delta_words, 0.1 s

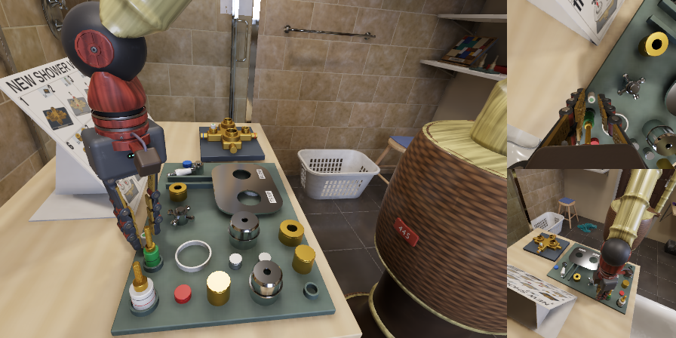R -161 316 317, 0 100 0, 73 0 68, 24. Camera 372, 4 51 86, 100 -8 0

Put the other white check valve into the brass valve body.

R down 4 tipaway 0 open 1
